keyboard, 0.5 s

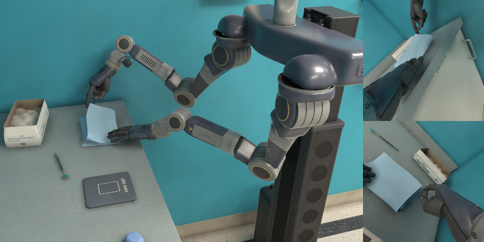R -299 643 1388, 2 100 1, -91 2 -42, 0, tips 33 78 94, 29 110 122, 5 40 64, -10 38 59, -22 37 55. L -152 741 1191, -28 95 11, 89 30 -35, 30, tips 56 -104 74, 26 -144 97, 4 -153 101, -17 -144 97, -39 -121 88. Camera 1584, 1 46 89, 100 -1 0

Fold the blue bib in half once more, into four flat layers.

R> a10 f43 s9 i1 q1 l2 little 0 1 -1 L> x3 middle -1 0 2
